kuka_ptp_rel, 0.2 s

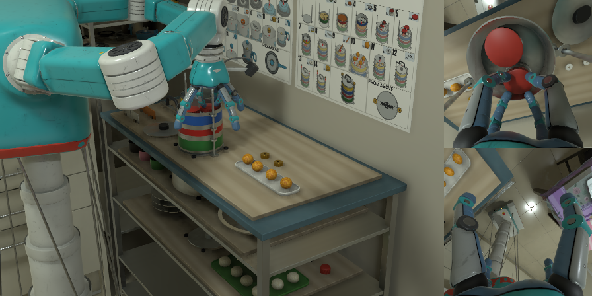R joints 68 83 -50 123 -77 97 33, 366 -332 289, 0 0 -100, -92 -40 0, 126, tips 0 -83 117, 83 0 117, 0 83 117, -83 0 117. L joints 79 44 -76 91 -93 83 -166, 487 164 154, 0 1 -100, -66 75 0, 37, tips 0 26 125, 25 0 125, 0 -25 125, -25 0 125. Torso joints 508. Base. Camera 63 -1543 750, 24 89 -39, 96 -27 -2

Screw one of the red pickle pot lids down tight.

R: PTP_REL {A1 0.04, A2 -0.10, A3 -0.03, A4 -0.04, A5 -0.03, A6 0.04, A7 0.06}
L: PTP_REL {A1 0.02, A2 0.10, A3 0.04, A4 -0.03, A5 0.08, A6 0.03, A7 -0.12}
L: GRIP(30.7)
L: SET_thumb({thumb_x 0.0, thumb_y -5.1, thumb_z -1.7})
L: SET_index({index_x -4.3, index_y 0.0, index_z -1.9})
L: SET_middle({middle_x 0.0, middle_y 3.3, middle_z -1.2})
L: SET_ring({ring_x 4.2, ring_y 0.0, ring_z -1.7})
